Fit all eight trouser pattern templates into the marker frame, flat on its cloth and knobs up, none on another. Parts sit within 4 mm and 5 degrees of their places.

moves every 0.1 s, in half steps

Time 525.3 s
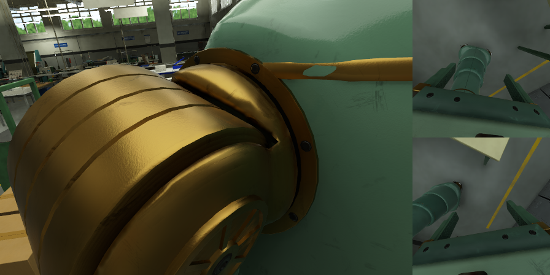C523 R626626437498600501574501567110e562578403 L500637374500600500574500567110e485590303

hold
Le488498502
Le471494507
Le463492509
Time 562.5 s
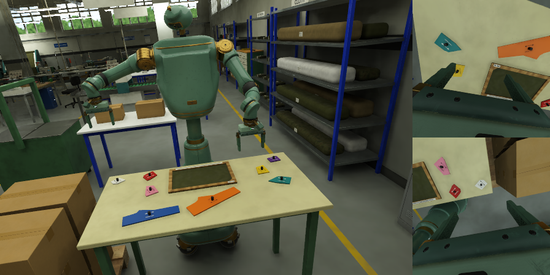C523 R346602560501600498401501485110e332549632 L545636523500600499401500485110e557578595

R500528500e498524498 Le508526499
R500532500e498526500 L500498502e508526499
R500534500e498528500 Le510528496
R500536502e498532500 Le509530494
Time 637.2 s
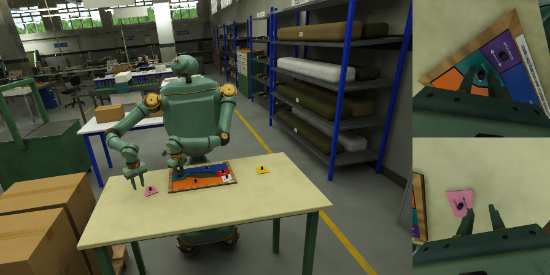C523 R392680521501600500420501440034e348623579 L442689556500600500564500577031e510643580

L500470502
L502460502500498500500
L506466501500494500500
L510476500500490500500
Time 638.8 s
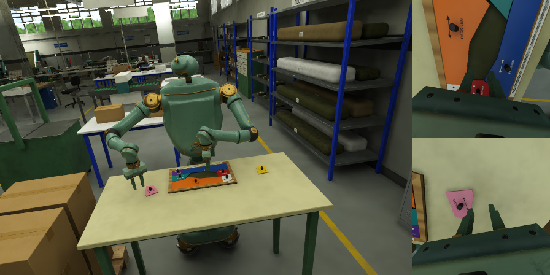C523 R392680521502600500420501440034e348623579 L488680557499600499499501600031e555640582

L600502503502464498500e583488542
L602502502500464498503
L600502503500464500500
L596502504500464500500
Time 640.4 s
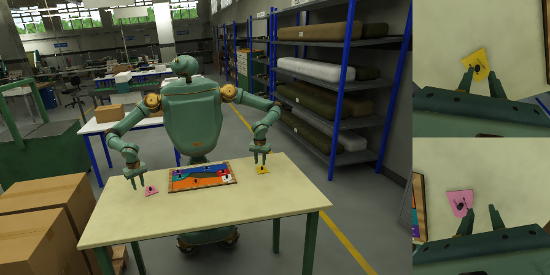C523 R392680521501600500420501440034e348624579 L563681560501600499413501550034e599617623

L514516500500488500500
L504520501500494500500
L500524502
L500524500
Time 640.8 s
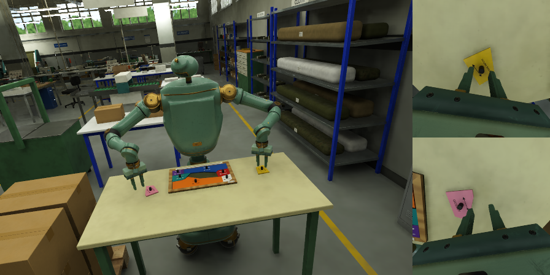C523 R392680521501600500420501440034e348624579 L565686560500600500411500545034e599619624

L500522500
L498518500
L498512500
L500508500
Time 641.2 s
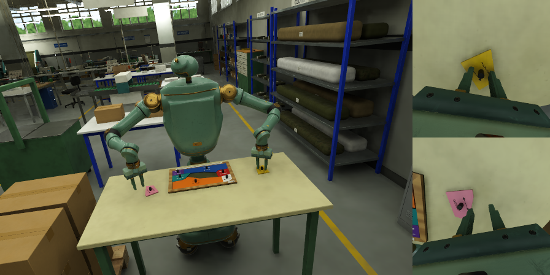C523 R392680521501600500420501440034e348624579 L565690560500600499411501545034e598621624

hold
L502502502
hold
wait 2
L500500500500498500466
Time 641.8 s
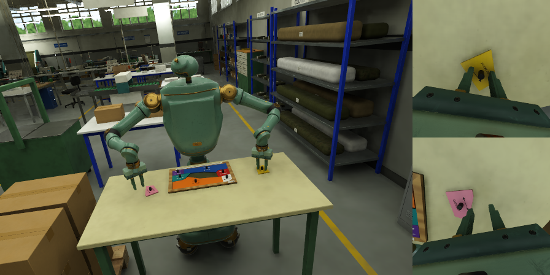C523 R392680521501600500420501440034e348624579 L565690560500600499411500545034e598621624

hold
hold
hold
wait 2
L500492500
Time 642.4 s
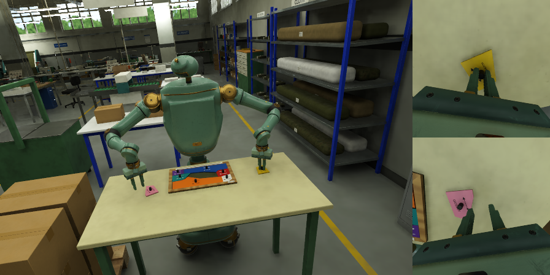C523 R392680521501600500420501440034e348624579 L565690560500600499410500544013e598621624

L500478502
L498460500500504500500
L496450499500508500500
L492458499500512500500
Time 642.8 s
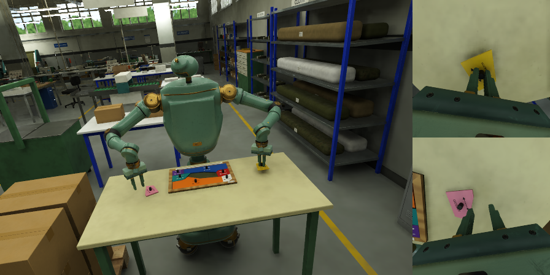C523 R392680521501600500420501440034e348624579 L565683560500600499412501547013e599617624

L488472500500516500500
L480486500500522500500
L471496499500528500500
L463500498500532500500e485526484
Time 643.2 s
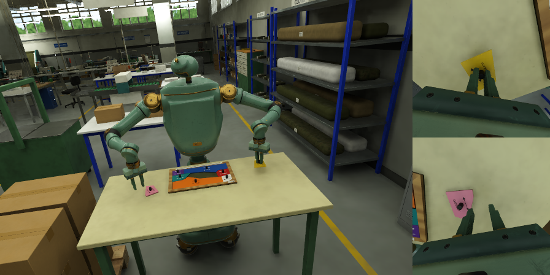C523 R392680521501600500420501440034e348624579 L561679559500600499421501561013e599618622

L455502498500536500500
L449500497500536500500
L442498496500536500500
L435498497500538500500
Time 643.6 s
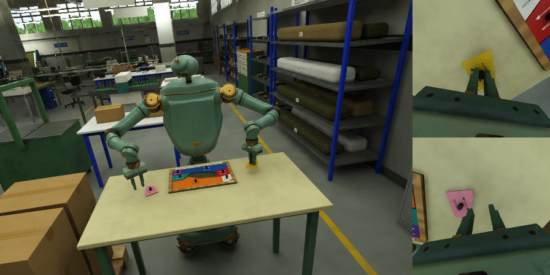C523 R392680521501600500420501440034e348623579 L549679558500600499440501580013e594624616

L431500500500538500500
L425500499500536500500
L422500497500536500500
L423500499500536500500
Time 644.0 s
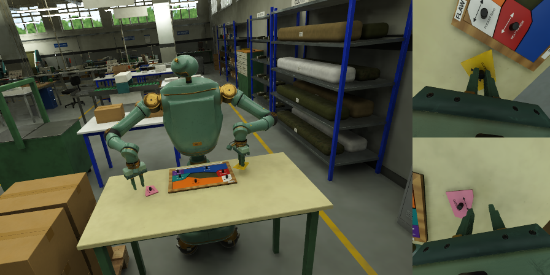C523 R392680521501600500420501440034e348623579 L533679558500600499465501594013e587630606

L423502501500536500500
L425500499500536502500e452528458
L426498495500536502500e448526456
L426500495500536500500e445520455
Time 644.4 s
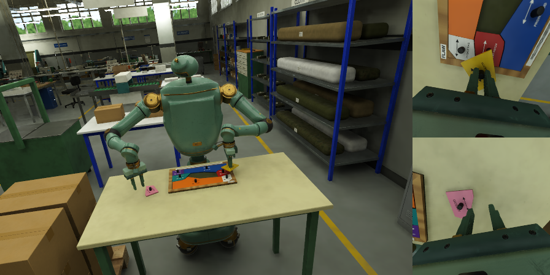C523 R392680521501600500420501440034e348624579 L516680557500600500493500600013e577636596

L426498497498536500500e444514457
L429498498498536500500e444514461
L433498498500536500500e445512465
L438500497500536500500e448510472
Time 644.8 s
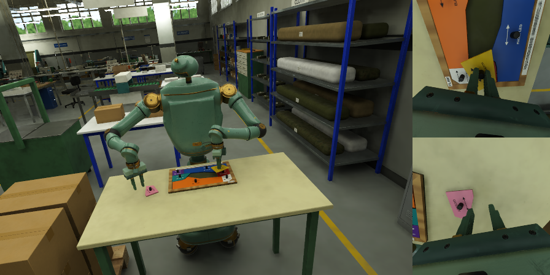C523 R392680521501600500420501440034e348624579 L500680556500600500521500598013e565639587

L445498497500536502500e453510478
L455498500500536502500e461510485
L464500500500534500500
L469498499498530500500
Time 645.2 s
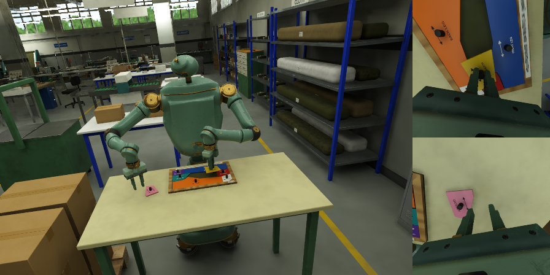C523 R392680521501600500420501440034e348623579 L490680556500600500547500588013e555641583

L474498501498526500500
L482502501500520500500
L492508499500514500500
L496514501
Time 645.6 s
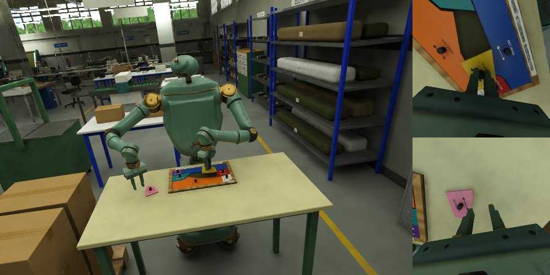C523 R392680521501600500420501440034e348623579 L486680556500600500560500580013e552642582

L498518502500502500500
L500518502500502500500
L502518502e495518517
L500514500
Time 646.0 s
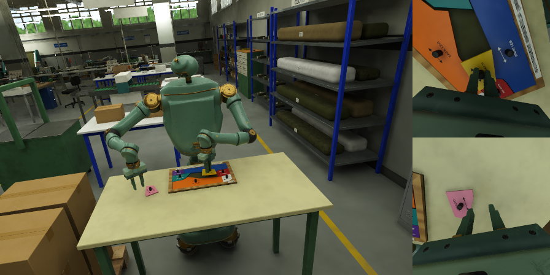C523 R392680521501600500420501440034e348623579 L485685556500600500561500579013e551645585

L500510500
hold
L500502502
hold
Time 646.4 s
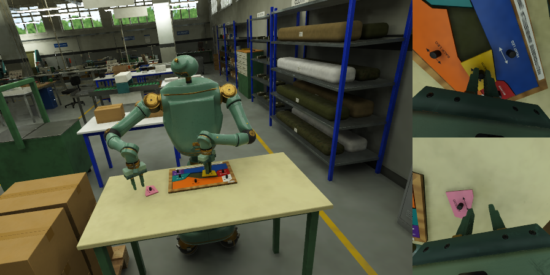C523 R392680521501600500420501440034e348623579 L485686556500600500561500579013e550646586

hold
hold
L502502500
L504506499
L504510501
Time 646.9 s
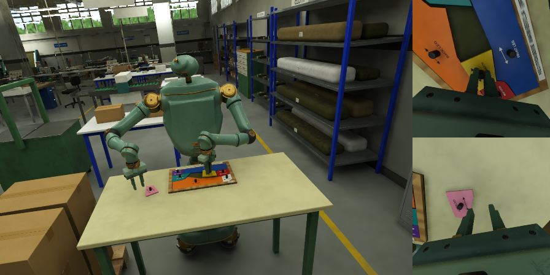C523 R392680521501600500420501440034e348623579 L486687556500600500561500579013e550647587

L502512500
L504510499
L506504499
L506502499
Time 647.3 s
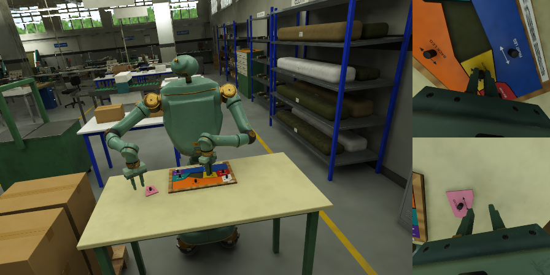C523 R392680521501600500420501440034e348623579 L487689556500600500561500579013e551648588

L504500501
L502500502
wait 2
L502500500
hold
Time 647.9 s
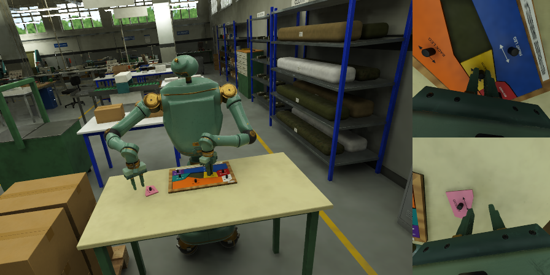C523 R392680521501600500420501440034e348623579 L487689556499600500561500579013e551648588

L504498499498500498500
hold
hold
L502500502
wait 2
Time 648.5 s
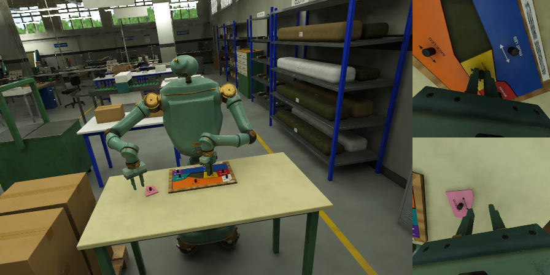C523 R392680521502600500420501440034e348623579 L487689556500600499561501579013e551648588

L502500502500498500518
hold
L502498502
hold
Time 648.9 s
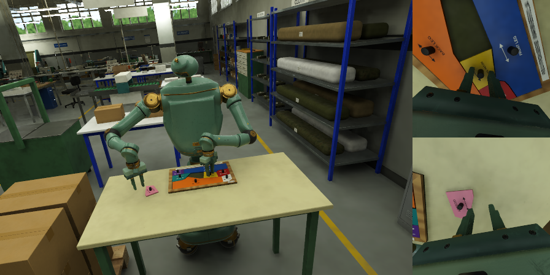C523 R392680521501600500420501440034e348623579 L488689556500600499561501580031e552648589

hold
hold
L500492502
L500482502
L500468500
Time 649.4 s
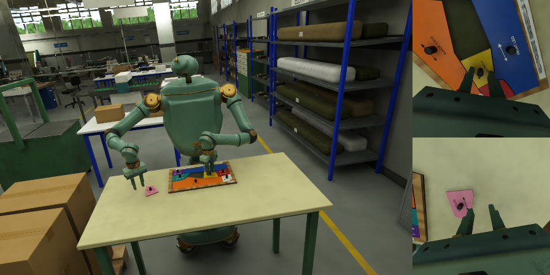C523 R392680521501600500420501440034e348623579 L488686556500600499561501580031e552647588

L500454498
L504448499e509468470
L513450502500498500505e514468475
L521462502500496500500
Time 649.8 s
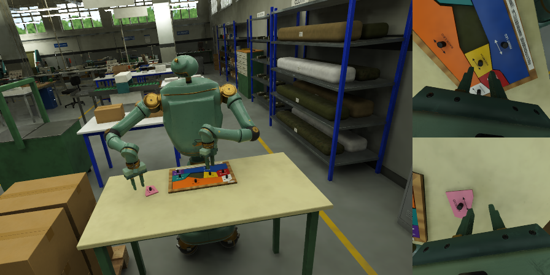C523 R392680521502600500420501440034e348624579 L489676556500600498560502580036e555640582

L529474505502492500518
R502498502 L542482507502490500500
R507500505 L552486505500488500518
R516500509 L560488506500484500500
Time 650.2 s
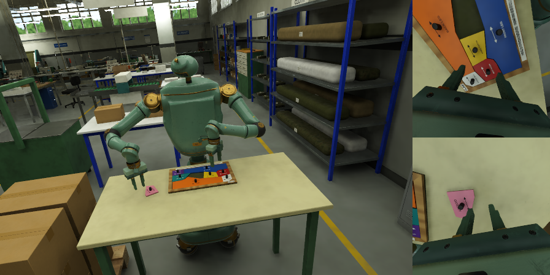C523 R393680522501600499420501440034e348624579 L499672557500600498553501585070e564635583

R525502514 L568488506502482500519e554484531
R529500515 L572486508502482500500e557484537
R529498517 L575486509500482498516e558480541
R529498517498500498500 L577486509500482498500e558476543
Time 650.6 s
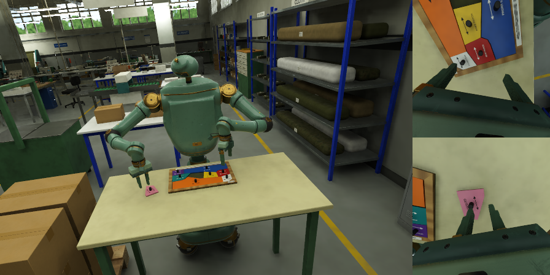C523 R399680525502600499420501440034e349625578 L515669559500600498540501592105e576631591

R529500517 L577484511502480500505e557474547
R523506516 L577484511502480500500
R518510511 L577484509500482500500
R511516506 L577488509500482500500
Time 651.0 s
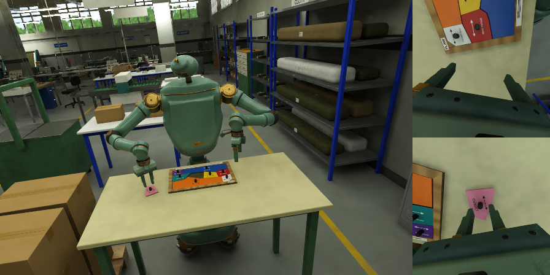C523 R404682528502600498420501440034e350626578 L532666561500600499526501596110e589625602

R505522503 L576490507500480500500
R498524500e507518507 L574490507502480498500
R498524500 L573492510502482498500
R498520500500500500500 L566494509500484500500
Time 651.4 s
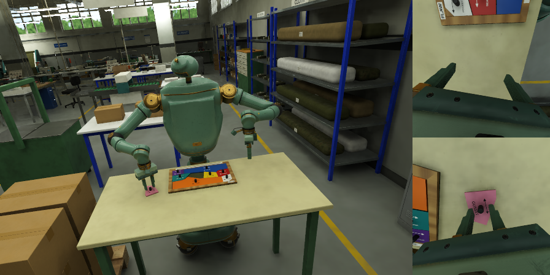C523 R404687528502600499420501440034e352630580 L549664562500600500512500599110e597618614

R500516500 L556496506500486500500
R500512500 L545498504500490500500e512484532
R500510500 L535500504500492500500
R500506500 L523500504500494498500
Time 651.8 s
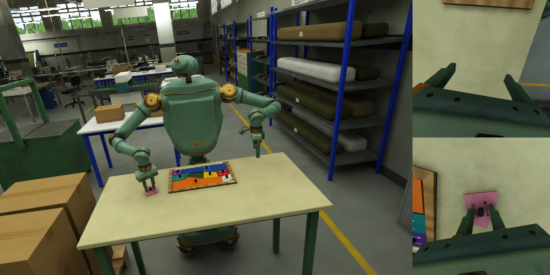C523 R404690528502600499420501440034e353631580 L558664563500600499505501600110e600613622

L515500504500496498500
hold
hold
hold
R500498502500500500466
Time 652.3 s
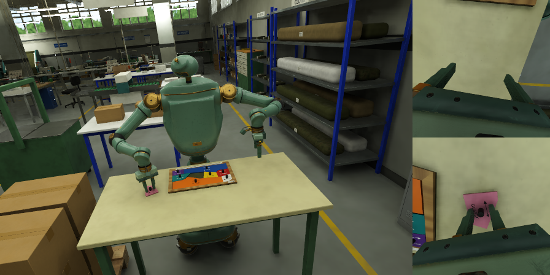C523 R404690528502600499420501440034e353631580 L559664564501600499503501600110e601612624

hold
R500500500
hold
hold
hold
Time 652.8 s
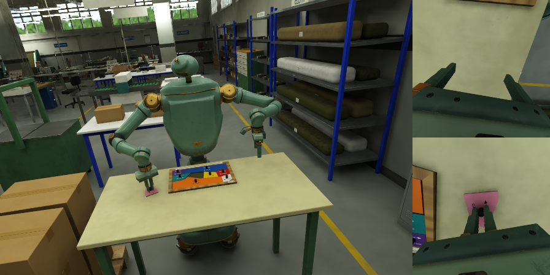C523 R404690528502600499420501440013e353631580 L559664564501600499503501600110e601612623

R500490500
R500478500
R500464500500498500500
R502454502500496500500
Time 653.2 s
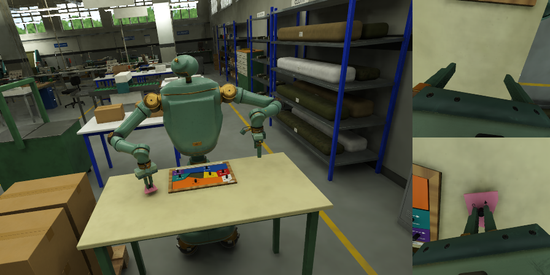C523 R404684528502600498421501439013e352629579 L559664564501600499503501600110e601612623

R509460505500490500500
R517472507500486500500
R526486512502482500500
R535496516502478500500
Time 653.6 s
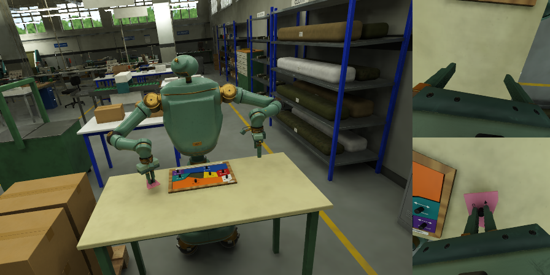C523 R409679530502600499428501430013e352627577 L559664564501600499503501600110e601612623

R549500522500474500500
R559500526500472500500
R568500529500472500500e537526479
R573502532500472500500
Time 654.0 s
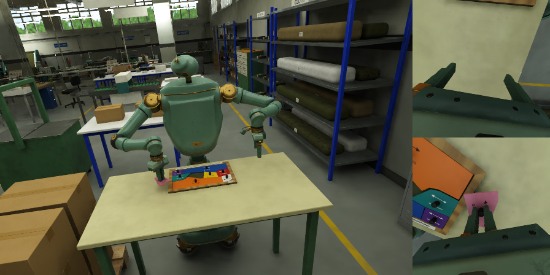C523 R422679536502600500445501417013e358631573 L559664564501600499503501600110e601612623

R575500534500472500500
R577498535500472500500
R578500537502472500500
R577500535500472500500e559522478
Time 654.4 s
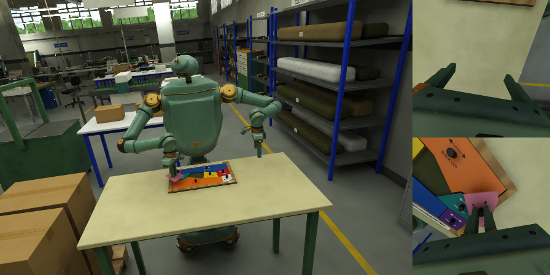C523 R439680544502600500464501407013e369635567 L559664564501600499503501600110e601612623

R577498535500470498500e563522479
R575496534500472498500e563516477
R572498530500472500500e565512478
R566500529500472500500
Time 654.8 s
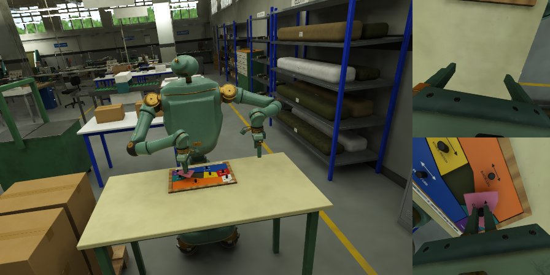C523 R456679551502600501486501401013e384639562 L559664564501600499503501600110e601612623

R559498526500472498500
R551498524500474500500
R540498519500476500500
R531500513500480500500
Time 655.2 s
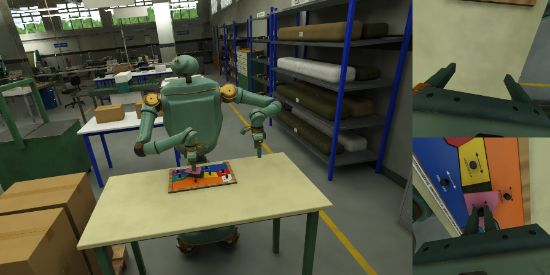C523 R467679556501600501505501400013e395640559 L559664564501600499503501600110e601612623

R520506511502486500500
R512510508502490498500e512516512
R505514503500494498500e505520517
R500518500e501516516
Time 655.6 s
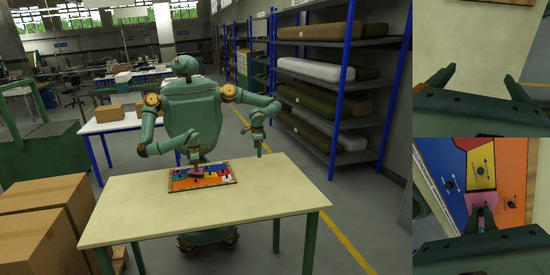C523 R469682557502600502512501401013e398643561 L559664564501600499503501600110e601612623

R498518500e500514514
R498516500
R500514500
R500510502
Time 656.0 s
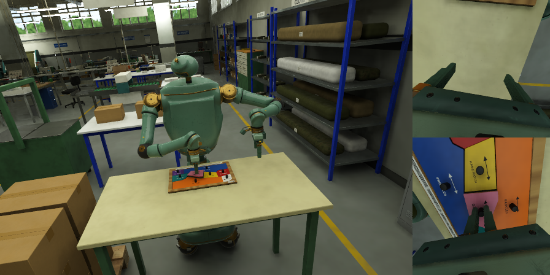C523 R469686557502600502512501401013e398645564 L559664564501600499503501600110e601612623

R500506502
hold
hold
hold
R498502500
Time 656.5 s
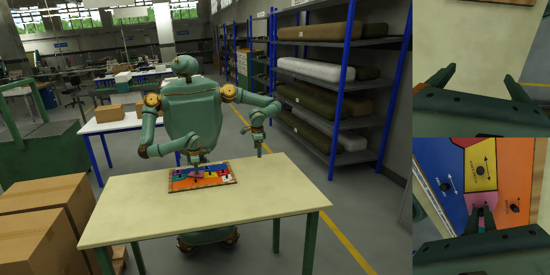C523 R469686557502600501512501401013e398646565 L559664564501600499503501600110e601612623

R498506500
R498508500
R498510502
R498508502
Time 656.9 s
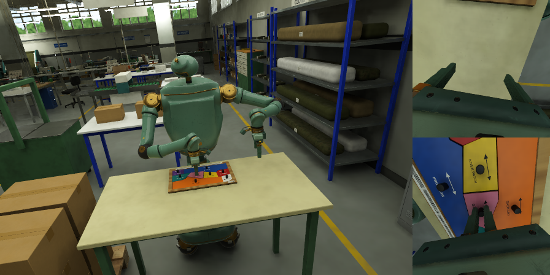C523 R469688557502600501512501401013e397647566 L559664564501600499503501600110e601612623

R500504500
R500502500
hold
R498500500500498502500
hold
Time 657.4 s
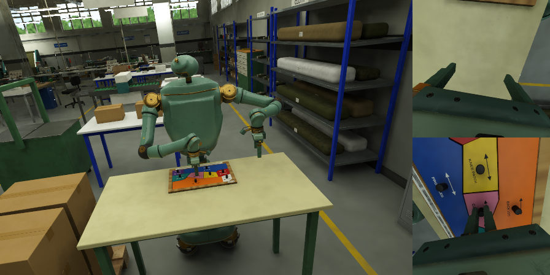C523 R469689557502600501512501401013e398647566 L559664564501600499503501600110e601612623

R500502502500500500500
R500502502
hold
hold
R498500500500500502518
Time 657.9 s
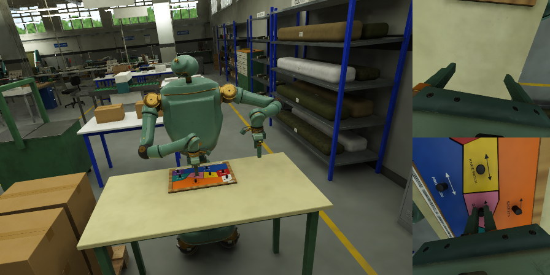C523 R469689557502600501512501401013e398647566 L559664564501600499503501600110e601612623

hold
R500502500500500500500
hold
hold
